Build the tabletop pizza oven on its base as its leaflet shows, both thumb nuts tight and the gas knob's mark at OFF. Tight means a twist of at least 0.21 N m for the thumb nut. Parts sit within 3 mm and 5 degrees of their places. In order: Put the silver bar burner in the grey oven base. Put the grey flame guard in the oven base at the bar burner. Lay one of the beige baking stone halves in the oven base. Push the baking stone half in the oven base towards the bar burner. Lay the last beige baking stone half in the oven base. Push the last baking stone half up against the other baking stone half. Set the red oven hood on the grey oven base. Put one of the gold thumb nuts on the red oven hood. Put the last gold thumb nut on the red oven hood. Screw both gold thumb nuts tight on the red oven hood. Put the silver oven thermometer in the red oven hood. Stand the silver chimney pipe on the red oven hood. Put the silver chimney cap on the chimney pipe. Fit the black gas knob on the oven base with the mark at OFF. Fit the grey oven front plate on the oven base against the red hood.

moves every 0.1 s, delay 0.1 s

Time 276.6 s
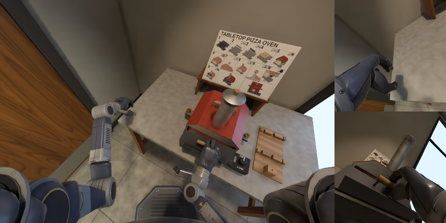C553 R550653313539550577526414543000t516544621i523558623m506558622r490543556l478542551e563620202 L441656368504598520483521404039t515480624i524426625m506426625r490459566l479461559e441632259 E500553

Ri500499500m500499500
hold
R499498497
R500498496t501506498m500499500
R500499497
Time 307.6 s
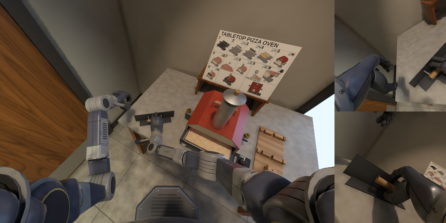C553 R479679364499570571498429570030t515524624i524569625m506569625r490540566l479539559e542624278 L442643368504598520483521404039t515480624i524426625m506426625r490459566l479461559e440631263 E500553

R501485487499500500500
R501485492494498499500
R501484501489496499500
R501484509486495499500
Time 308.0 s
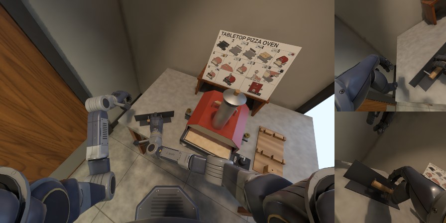C553 R479672362498576564496436576030t515524624i524569625m506569625r490540566l479539559e549627275 L442643368504598521483521404039t515480624i524426625m506426625r490459566l479461559e440631263 E500553

R500486511485495499500
R499487512486495499500
R499490510488495499500
R499493508491496499500
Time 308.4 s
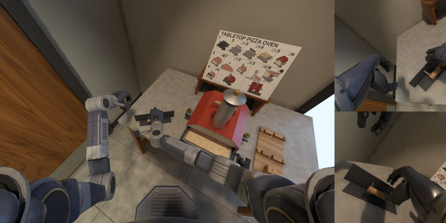C553 R479668365495587548490452587030t515524624i524569625m506569625r490540566l479539559e551626277 L442643368504598520483521404039t515480624i524426625m506426625r490459566l479461559e440631263 E500553

R500496506493497500500
R501498504
R501499501499500500500
hold
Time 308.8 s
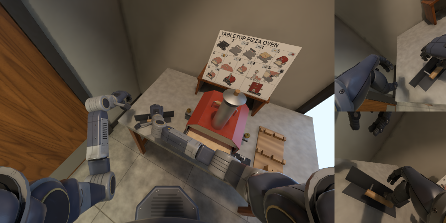C553 R478667368494591540486459590030t515524624i524569625m506569625r490540566l479539559e551624279 L442643368504598520483521404039t515480624i524426625m506426625r490459566l479461559e440631263 E500553

hold
hold
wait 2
R502499498
hold
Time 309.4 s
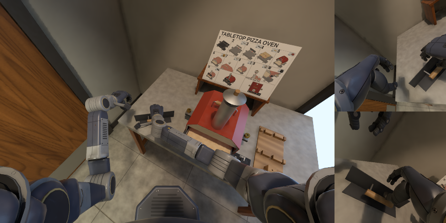C553 R479667368494591540486459590030t515524624i524569625m506569625r490540566l479539559e551625279 L442643368504598520483521404039t515480624i524426625m506426625r490459566l479461559e440631263 E500553

hold
hold
Rt500491500i500509500m500509500
Rt500483500i500517500m500517500
Rt500480500i500519500m500519500
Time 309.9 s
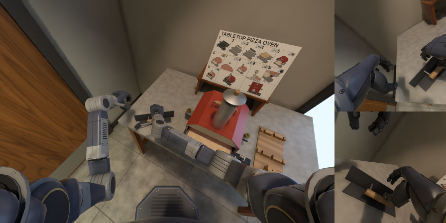C553 R479667367494591540486459590046t515517624i524578625m506578626r490540566l479539559e551625279 L442643368504598520483521404039t515480624i524426625m506426625r490459566l479461559e440631263 E500553

hold
hold
hold
hold
hold
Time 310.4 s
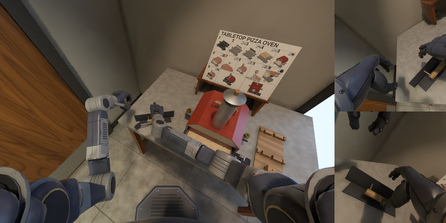C553 R479667367494591540486459590072t515503624i524590625m506590625r490540566l479539559e551625279 L442643368504598520483521404039t515480624i524426625m506426625r490459566l479461559e440631263 E500553

R501506499
R501516499
R500522499
R500522501
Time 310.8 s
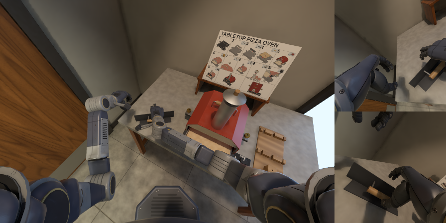C553 R479674368494591540486459590072t515503624i524590625m506590625r490540566l479539559e550625279 L442643368504598520483521404039t515480624i524426625m506426625r490459566l479461559e440631263 E500553

R500516502
R501507501
hold
hold
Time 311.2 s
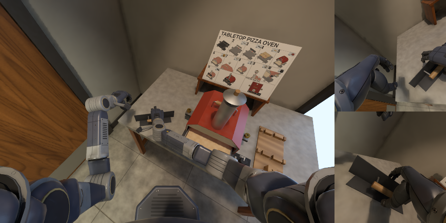C553 R479677368494591540486459590072t515503624i524590625m506590625r490540566l479539559e549624280 L442643368504598520483521404039t515480624i524426625m506426625r490459566l479461559e440631263 E500553

R501499499499500500500t500506500i500495500m500496500
Ri500494500m500495500
Rt500506500i500494500m500495500
Rt500505500i500494500m500495500
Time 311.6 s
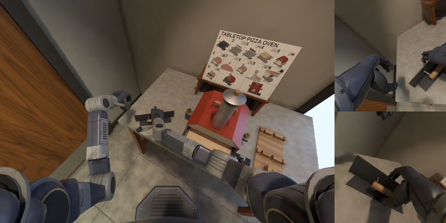C553 R479677368494592539486460591061t515508624i524585625m506585625r490540566l479539559e549624280 L442643368504598520483521404039t515480624i524426625m506426625r490459566l479461559e440631263 E500553

Rt500505500i500495500m500495500
Rt500505500i500495500m500495500
Rt500504500i500495500m500495500
Rt500504500i500495500m500495500
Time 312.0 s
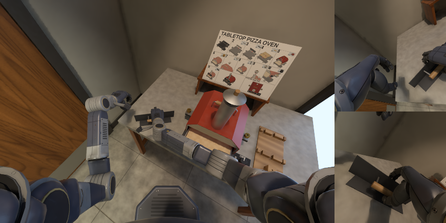C553 R479677368494592539486460591049t515514624i524577625m506578626r490540566l479539559e549624280 L442643368504598520483521404039t515480624i524426625m506426625r490459566l479461559e440631263 E500553

Rt500499500i500495500m500495500
Ri500501500m500495500
Rt500503500i500499500m500499499
R501499498t501509500i499497500m500497499r500500498l500500499
Rt501515498i499493499m500494498r500500497l500500497
Rt501514498i499493499m500492498l501500497
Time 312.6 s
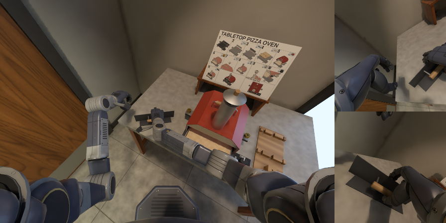C553 R479677368494592539486460591046t515515625i523576625m506576625r490540564l479539558e549624280 L442643368504598520483521404039t515480624i524426625m506426625r490459566l479461559e440631263 E500553

R500497499t501515498i499491499m500491498r500500497
R499490499m500491498r500500497l501501498
R499482499l500500498
R500480499i500493499r500500497l500500498
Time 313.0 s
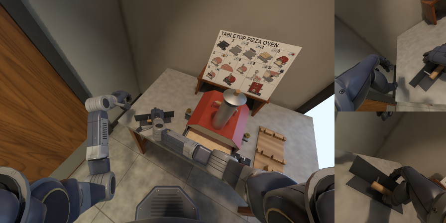C553 R479675368494592539486460591044t515515625i523575626m506574625r490540561l480540556e549624279 L442643368504598520483521404039t515480624i524426625m506426625r490459566l479461559e440631263 E500553

R500482499m500493498l500500498e504498504
R501488499t500516497r500501497l500501498
hold
R501498499
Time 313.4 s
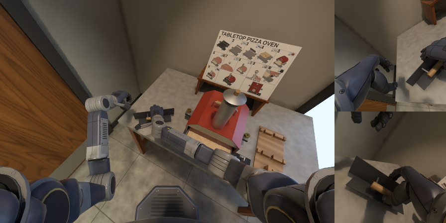C553 R478669368494592539486460591044t515515624i524574626m507574625r490541558l479540553e551624280 L442643368504598520483521404039t515480624i524426625m506426625r490459566l479461559e440631263 E500553

Rt501516498r499501498l500501499
hold
R501493499e499495501 L501494499e500495501
R501485499r500501499l500501499e499487501 L501487499e500487501
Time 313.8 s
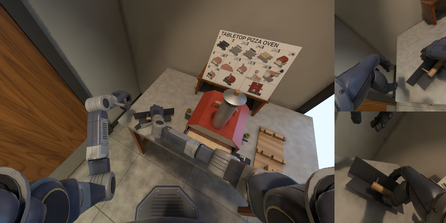C553 R479669368494592539486460591045t515515624i524574626m507574625r490542557l479541552e551624280 L442643368504598520483521404039t515480624i524426625m506426625r490459566l479461559e440631263 E500553

R500478499e500481501 L501479499e499481502
R501474498e500479501 L500474498e499479503
R501473498e500479501 L500474498e499479503
R501477499e500479501 L501478499e500479502
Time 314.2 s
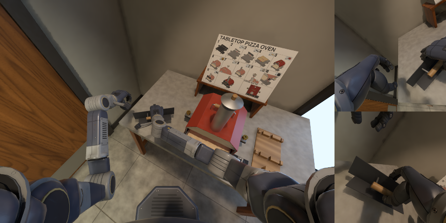C553 R479668368494592539486460591045t515515624i524574626m507574625r490542556l478542551e551623280 L442641368504598521483521404039t515480624i524426625m506426625r490459566l479461559e440630264 E500553

R500478499e499479501 L501480499e500479501
R500479499e499479501 L501481499e500479500
R500484499e499479501 L501485499e500480498
R501492498e499488501 Le500489499
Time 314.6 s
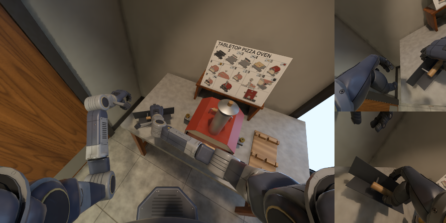C553 R479669368494592539486460591045t515515624i524574626m507574625r490542556l478542551e551623280 L442642368504598521483521404039t515480624i524426625m506426625r490459566l479461559e440630263 E500553

hold
hold
hold
hold
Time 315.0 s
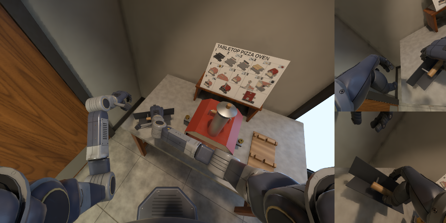C553 R479670368494592539486460591045t515515624i524574626m507574625r490542556l478542551e551624280 L442643368504598520483521404039t515480624i524426625m506426625r490459566l479461559e440631263 E500553

R503484497502503500500 L500498498
R505469494503505500500
R507460492503506500500
R509457491503507499500
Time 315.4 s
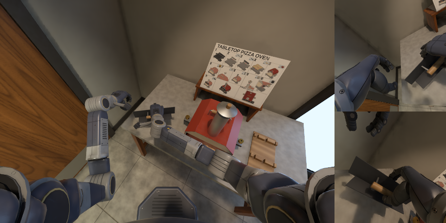C553 R480661367496591542491458590045t515515624i524574626m507574625r490542556l478542551e552625278 L442643368504598520483521404039t515480624i524426625m506426625r490459566l479461559e440631263 E500553

R509455490503507499500
R509455489503507499500
R510456489504507499500e499497505 L501499499
R510457489504507499500e499496507
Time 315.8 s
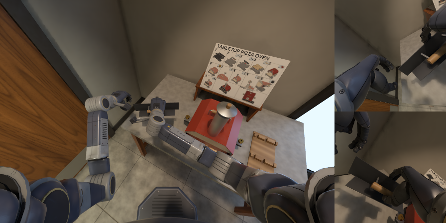C553 R484642363502589546500454589044t515515624i524574626m507574625r490542556l478542551e552625278 L442643368504598520483521404039t515480624i524426625m506426625r490459566l479461559e440631263 E500553

R512457489503507499500e498496507
R513457488503507499500e497496507
R515458487504507499500e497495508
R515459486504507499500
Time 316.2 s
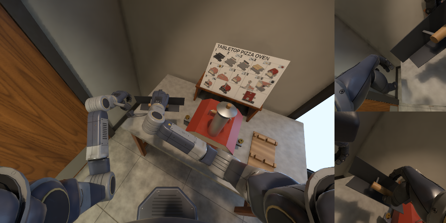C553 R490624359508586550509449586044t515515624i524574626m507574625r490542556l478542551e551623281 L442643368504598520483521404039t515480624i524426625m506426625r490459566l479461559e440631263 E500553

R516460484503507499500
R517461482503507499500
R520464481504507499500
R522466479504507499500t502516498m499494499r500501500
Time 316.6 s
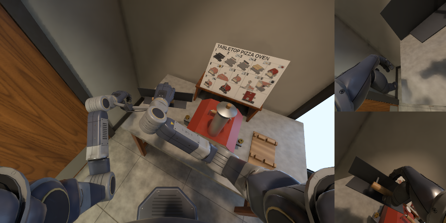C553 R497607352514583553517445582044t515515624i524574626m507574625r490542556l478542551e549622283 L442643368504598520483521404039t515480624i524426625m506426625r490459566l479461559e440631263 E500553

R525467476504508499500
R526469473504508499500e494502497
R526474472503507499500e489508487
R526479471503507499500e487511480
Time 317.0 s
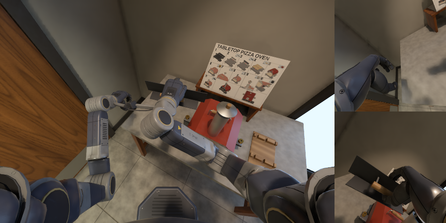C553 R510593340521580556526440575044t515515624i524574626m506574626r490543556l478542551e546623281 L442643368504598520483521404039t515480624i524426625m506426625r490459566l479461559e440631263 E500553

R527486470503507499500e490514472
R529494468504507499500e496516464
R531503468504508499500e504518456
R531510470503507498500e514516454
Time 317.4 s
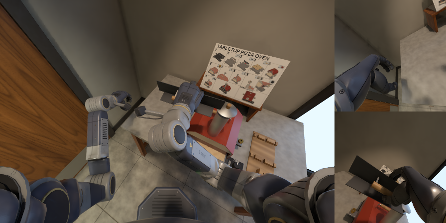C553 R522590327528577557534436569044t516515624i524574626m506574626r490543556l478542551e545630266 L442643368504598520483521404039t515480624i524426625m506426625r490459566l479461559e440631263 E500553

R529517473502505498500
R528524476502504499500
R526530480
R524532483
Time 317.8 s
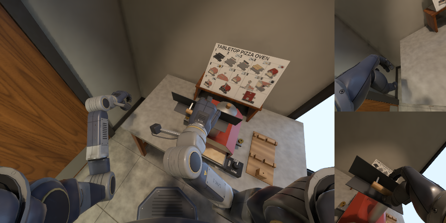C553 R535601317532575557537434566044t516515624i524574626m506574626r490543556l478542551e557634238 L442643368504598520483521404039t515480624i524426625m506426625r490459566l479461559e440631263 E500553

R521534486
R518537488
R515539490
R513540490t500516498
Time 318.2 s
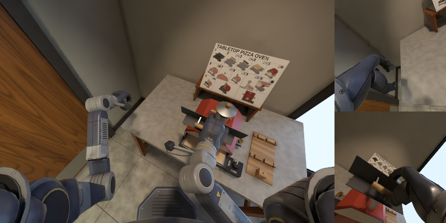C553 R542615313532575557537434566044t515515624i524574626m506574626r490543556l478542551e566624210 L442643368504598520483521404039t515480624i524426625m506426625r490459566l479461559e439631264 E500553

R510541491
R507542491
R504542492
R503542494
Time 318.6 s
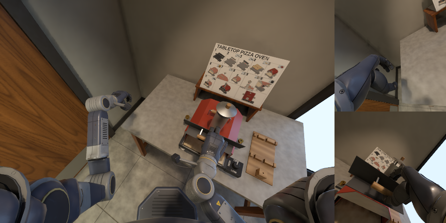C553 R546637309532575558537434566044t515515624i524574626m506574626r490543556l478542551e571618201 L442643368504598520483521404039t515480624i524426625m506426625r490459566l479461559e439631264 E500553

R503542497
R503542499
R504540502
R505537504
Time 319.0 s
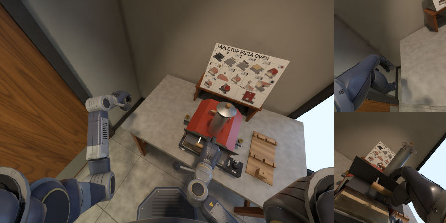C553 R548654309532575558537434566044t515515624i524574626m506574626r490543556l478542551e571619202 L442643368504598520483521404039t515480624i524426625m506426625r490459566l479461559e439631264 E500553

R503530504
R501522502
R501511501
hold
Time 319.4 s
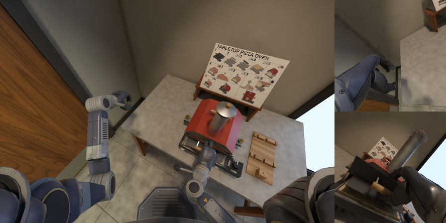C553 R549667311532575558537434566044t515515624i524574626m506574626r490543556l478542551e569621205 L442643368504598520483521404039t515480624i524426625m506426625r490459566l479461559e439631264 E500553

hold
hold
hold
hold
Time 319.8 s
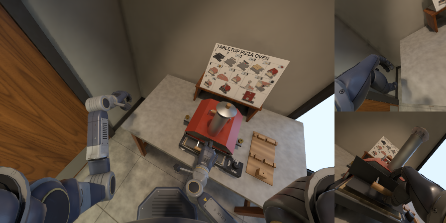C553 R549667311532575557537434566044t515515624i524574626m506574626r490543556l478542551e569621206 L442643368504598520483521404039t515480624i524426625m506426625r490459566l479461559e439631264 E500553

R499499499
hold
R499498498
hold
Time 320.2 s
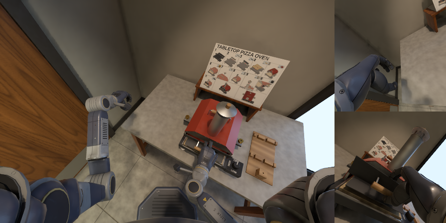C553 R549667311532575557537434566044t515515624i524574626m506574626r490543556l478542551e569621206 L442643368504598520483521404039t515480624i524426625m506426625r490459566l479461559e439631264 E500553

hold
hold
R501500500501500500500
R502502501502500500500
R502503501503500500500
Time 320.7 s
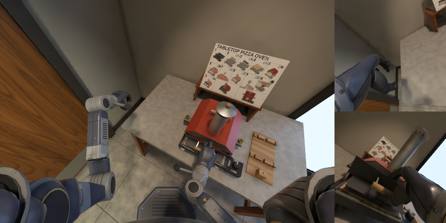C553 R549668311532575558537433565044t515515624i524574626m506574626r490543556l478542551e569621206 L442643368504598520483521404039t515480624i524426625m506426625r490459566l479461559e439631264 E500553

R501504501503500500500
R501504500502500499500
R501505500502500499500
R501505500
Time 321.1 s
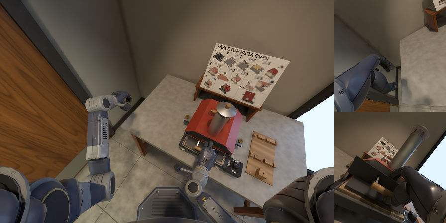C553 R550670312533572561536431562044t515515624i524574626m506574626r490543556l478542551e569622207 L442643368504598520483521404039t515480624i524426625m506426625r490459566l479461559e439631264 E500553

R500504500
R500504499
R500502499
R500498499
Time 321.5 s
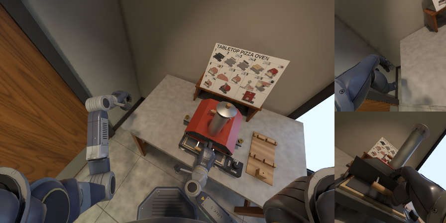C553 R550672313533572561536430562043t515516624i524575626m506575626r490543556l478542551e569623208 L442643368504598520483521404039t515480624i524426625m506426625r490459566l479461559e439631264 E500553

hold
hold
hold
hold
hold
